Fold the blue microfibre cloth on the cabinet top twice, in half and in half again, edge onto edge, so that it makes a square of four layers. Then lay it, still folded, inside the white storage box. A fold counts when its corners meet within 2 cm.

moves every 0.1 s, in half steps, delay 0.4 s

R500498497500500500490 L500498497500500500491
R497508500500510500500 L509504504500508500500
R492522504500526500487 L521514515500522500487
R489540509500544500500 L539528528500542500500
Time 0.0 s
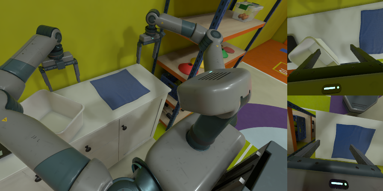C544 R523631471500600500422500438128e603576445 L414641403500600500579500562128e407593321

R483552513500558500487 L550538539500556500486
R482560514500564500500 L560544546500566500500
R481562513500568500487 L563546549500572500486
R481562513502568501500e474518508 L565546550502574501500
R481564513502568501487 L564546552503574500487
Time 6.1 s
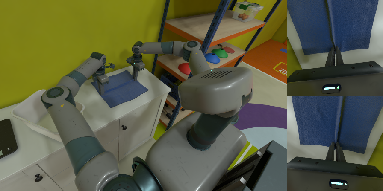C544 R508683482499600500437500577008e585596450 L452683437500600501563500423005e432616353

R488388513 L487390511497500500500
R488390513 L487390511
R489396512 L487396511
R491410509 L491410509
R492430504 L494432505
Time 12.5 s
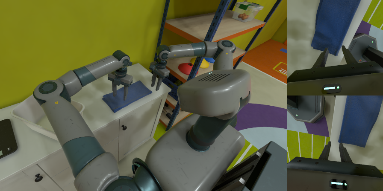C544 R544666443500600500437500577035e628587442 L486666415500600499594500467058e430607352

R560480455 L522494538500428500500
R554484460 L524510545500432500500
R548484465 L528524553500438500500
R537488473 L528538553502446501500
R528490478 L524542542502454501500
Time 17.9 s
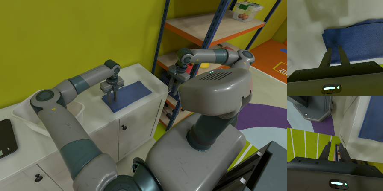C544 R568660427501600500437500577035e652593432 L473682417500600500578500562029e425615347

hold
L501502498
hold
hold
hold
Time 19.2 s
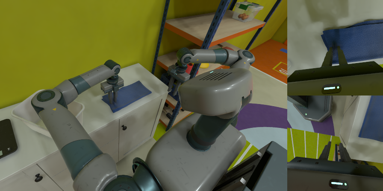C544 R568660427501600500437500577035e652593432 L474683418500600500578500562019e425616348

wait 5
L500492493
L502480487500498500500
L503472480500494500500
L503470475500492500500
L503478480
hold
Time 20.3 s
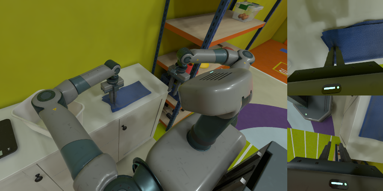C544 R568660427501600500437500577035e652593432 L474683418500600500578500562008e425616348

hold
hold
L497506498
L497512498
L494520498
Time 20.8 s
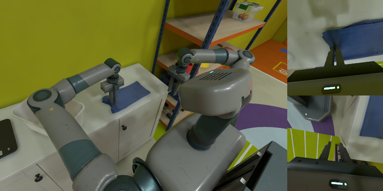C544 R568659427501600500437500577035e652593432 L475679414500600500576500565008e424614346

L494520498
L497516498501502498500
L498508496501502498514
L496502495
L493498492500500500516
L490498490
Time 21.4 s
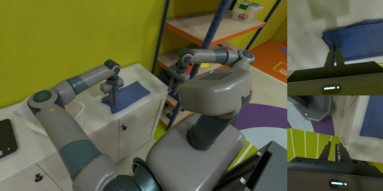C544 R568659427501600500437500577035e652593432 L474681415500600500576500565008e424615346

L488498489
hold
L495496494500500500504
L496480499
L492462504
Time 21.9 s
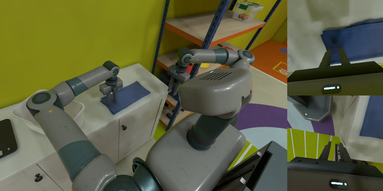C544 R568660427501600500437500577035e652593432 L473682414501600500576499564029e422616345

L479454522
L465458541
L447472563
L437484576e532486531
L441492571e532492531
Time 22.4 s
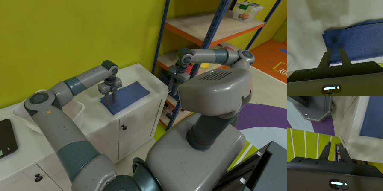C544 R568660427501600500437500577035e652593432 L471680414500600500576500565033e422615344

L450496558e530494527
L468498536e520500517
Le513500512
hold
hold
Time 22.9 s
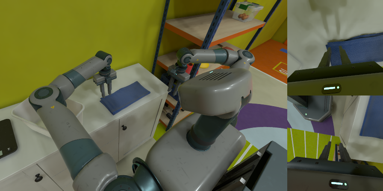C544 R568660427501600500437500577035e652593432 L462675425501600499576500565033e426611348

hold
hold
L499512492502492501497
L497528488502486501500
L496538485502484501500
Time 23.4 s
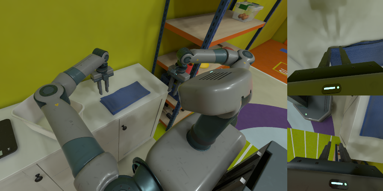C544 R568660427501600500437500577035e652593432 L458675430501600500576500564033e428611350

L495538486502486501500
L497534490
L500530493500496500500
L501520496
L500510497500500500497
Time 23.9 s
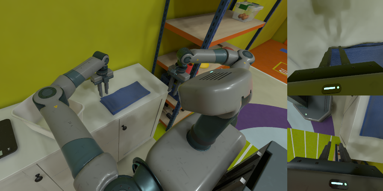C544 R568659427501600500437500577035e652593432 L457679429500600500572500569030e427613349

hold
hold
hold
hold
hold
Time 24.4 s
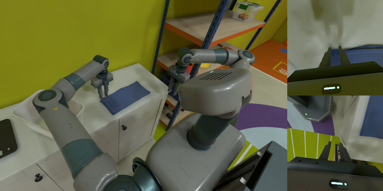C544 R568659427501600500437500577035e652593432 L457683428500600500570500571028e426616349

L500502497500500500491
hold
L500502497500500500494
hold
L500502497500500500493
L500502497500500500493
hold
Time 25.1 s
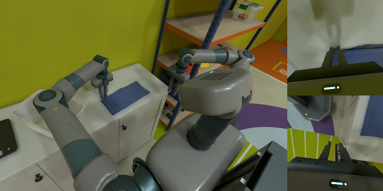C544 R568660427501600500437500577035e652593432 L457684428500600500570500571013e426616349

hold
hold
hold
L500502497502502501500
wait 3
L502488497500500500500
L505476494
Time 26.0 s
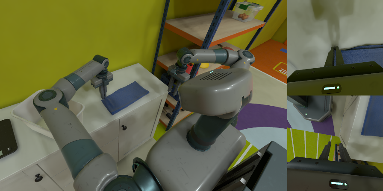C544 R568659427501600500437500577035e652593432 L457683428500600500570500571007e426616349

L509462487498500499500
L514456481
L515456476
L517460477
L510472483
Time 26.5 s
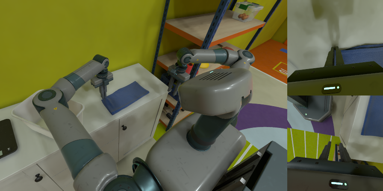C544 R568660427501600500437500577035e652593432 L457682428499600500570500571007e426615349

hold
hold
hold
R479500505499500502497
R457504511496500505492
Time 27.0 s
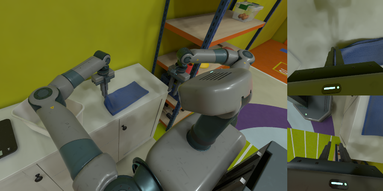C544 R568659427501600500437500577035e652593432 L460674425500600500570500571006e425611347

R422508522493500510500
R395514532491498513495e423474538 L500500497
R373516538488498516500
R360518542487498518494
R357518544487498518500
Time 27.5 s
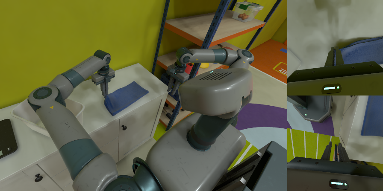C544 R565660428500600499437500577027e650592433 L460674424500600500570500571006e425611347

R354518544487498518494
R354518544486498519500e391504537
R354518544487498521500
R354518544487498521500
R355518545487498521490
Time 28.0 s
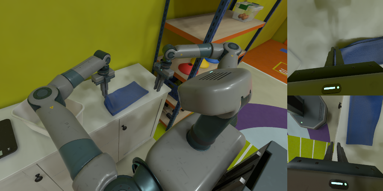C544 R541663435491599490436501576016e632588441 L460674424500600500570500571006e425611347

R360520542487498521500
R370526539489498519500
R382536535490498517500e401546514
R395544532492498514500e404544509
R411544527495500511500e419546505
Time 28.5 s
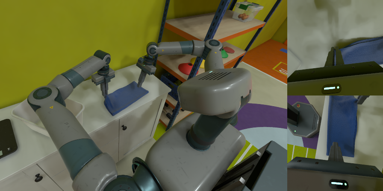C544 R512667445479596480434502575000e609590448 L460674424500600500570500571006e425611347

R431538519496500509500e436540503
R457524511
hold
R493502500
R498498499
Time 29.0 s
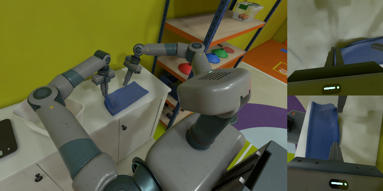C544 R488675452471591472433501574000e590599451 L460674424500600500570500571006e425611347

hold
L500498497
R500502497
R500512497
R501520496
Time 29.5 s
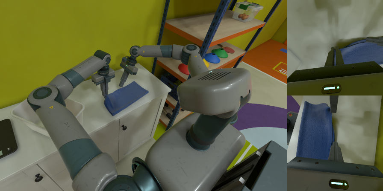C544 R483678454468590471433500574000e585602451 L460674424500600500570500571006e425611347

R501526496
R501522496
hold
hold
hold
R501504496 L500496497
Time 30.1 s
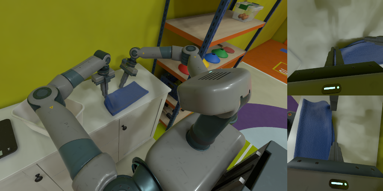C544 R483682454468590471433500574000e585603451 L460674424500600500570500571006e425611347

R501508496500498500500
L500494497
hold
L496498495501500498500
L491498491
L488498489
L489498487
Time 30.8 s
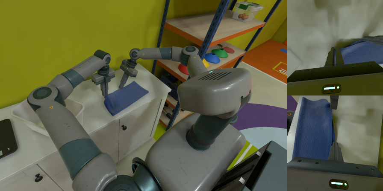C544 R483683453467590471432500574000e585604451 L460674424500600500570500571006e425611347

L491498489
L491498489
hold
L493498492499502502500
L496498495
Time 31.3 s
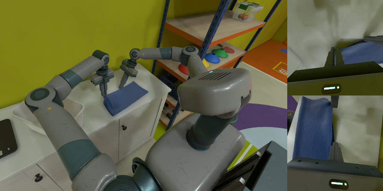C544 R483683453467590471432500573000e585605451 L459673423501600500570499571006e423611346

hold
hold
L498498496500500500500
hold
hold
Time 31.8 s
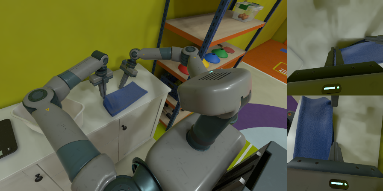C544 R482683453467590470432500573000e585605451 L458674422500600500571499571006e422611345

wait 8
L492508497499500502500
L487518498
L481530499
L480532500499500502500
L479534502
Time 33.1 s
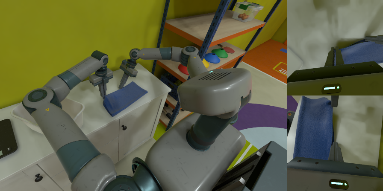C544 R482683453467590470432500573000e585605451 L458674422501600501571499571006e422612344

L480532500e504512505
L484524498
L490512497499500502507
hold
hold
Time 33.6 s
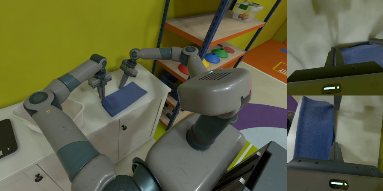C544 R482683453467590470432500573000e585605451 L455680423500600500571499571006e422615344

hold
hold
hold
R502506497
hold
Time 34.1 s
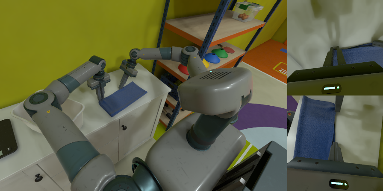C544 R482683453467590470432500573000e585604451 L454682423500600500570500571013e422615344

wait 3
L500500497500500500493
L500502497500500500493
L500504497500500500493
L500502497
hold
hold
L500498497501498498500
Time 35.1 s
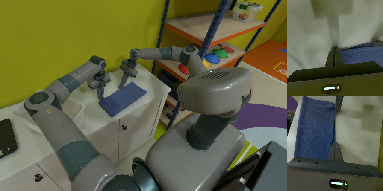C544 R482683453467590470432500573000e585604451 L454682423500600500571500571004e422615344

hold
hold
hold
hold
hold
L500500500
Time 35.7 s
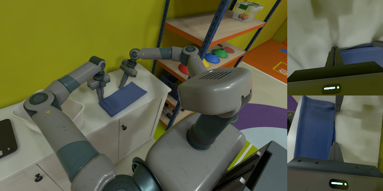C544 R482683453467590470432499573000e585604451 L454683423500600500570500572004e422616344

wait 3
L504488495500500503500
L507476490500498503500
L515466483
L519464477
L520466473
L519470474
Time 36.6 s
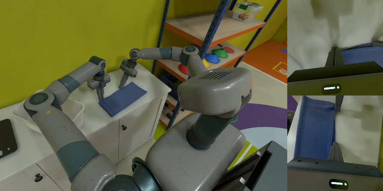C544 R482683453467590470432500573000e585604451 L454682423500600500570500572004e422616344

L513480479
hold
hold
hold
hold
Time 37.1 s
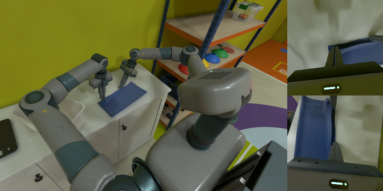C544 R482683453467590470432500573000e585604451 L458676419499600500569500572004e420612343

R504510498 L494508505498498499500
R506512499500502497500 L486520509500496497500
L482530514
R506510499 L481534513501496498500
R509498504 L486534509
R517486510 L490532507
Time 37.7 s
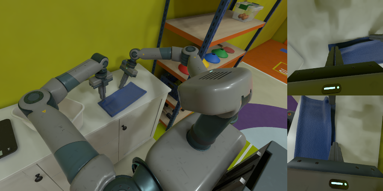C544 R482683453467590471432499573000e585604451 L458675418499600500569501572004e420612342

R532478524501500498500 L495522504
R547472534
R559478541
R565488543
R556502536
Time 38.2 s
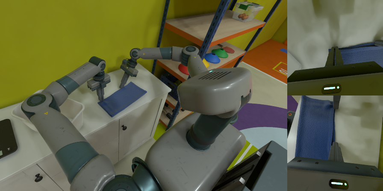C544 R484682454468590470433501574000e586604451 L455682421501600500567500574004e420616343

R543510526
R525518513
R514524508
R512518504
R515510503
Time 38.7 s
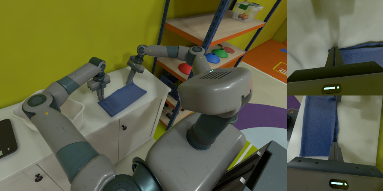C544 R495680463468590471433500574000e595604451 L454683421500600500567500574004e420617343

R519506504
R522506504
R524504505
R522504504
R518504503
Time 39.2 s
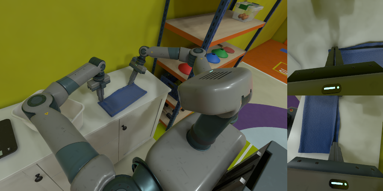C544 R499683464468590471433500574000e597606451 L454683421501600500567499574004e420617343

hold
hold
hold
L498498496499500502500
R504502501 L499492494
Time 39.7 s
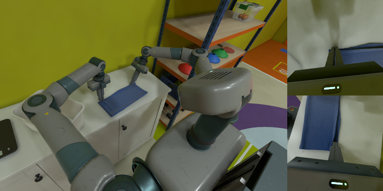C544 R502683465467590471433500574000e601606451 L455683421501600500567499574004e420617343

R504502501502500497500 L501484496
L505478496
hold
L504488498499502502524
hold
R501500498 L500498497500500500515
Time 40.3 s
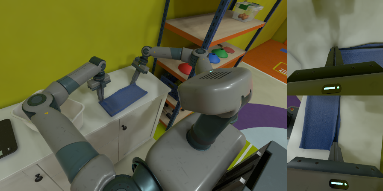C544 R503683466468590471433500574000e601606451 L455682421500600500567500574004e421616343

R495494504 L500498497
R488486513e472494502 L500496497
R478478526e456492503 L500480500e501484506
R476466537e449488502 L502462501500500500508
R487444538 L520448507
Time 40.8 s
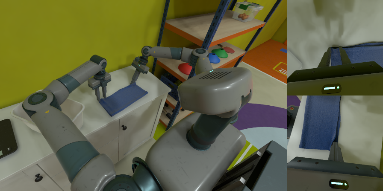C544 R503683466468590471433500574000e601606451 L455680421500600499568501574034e421615343

R507424538500500500500 L543446512500502500511
R540418547 L577450519
R566422558 L603454526500504500512
R587436571 L620456529
R596448575 L625462529500504500505
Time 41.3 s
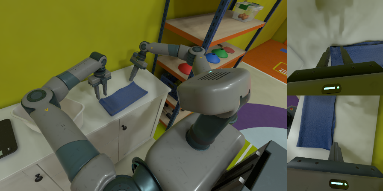C544 R500677472469590471433500574000e595604451 L456674422500600500568500574053e421611344

R586460565 L616484528
R568470550e508492499 L599510523500504500500e569502545
R542480528 L575532515
L550540509
L529530504
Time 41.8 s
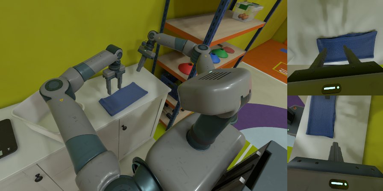C544 R514663486468590471433500574000e600600451 L478666428500600499569501572070e433607354

hold
R500498497
hold
hold
hold
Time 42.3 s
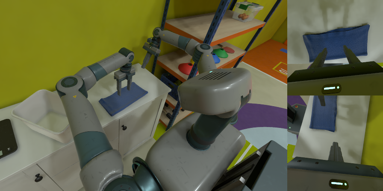C544 R521660491469590471433501574000e603598450 L491671431499600499570501571070e443608361

hold
L498498496
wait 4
L502516501
L503536502503500500500
L505548504
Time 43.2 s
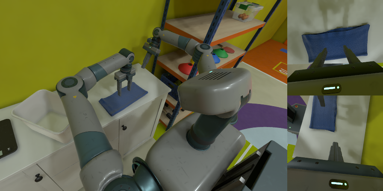C544 R521660491469590471433501574000e603598450 L491672431500600499570501571070e443609361

L503546502
L502540501
L501534498
L502524497
hold
L500504497
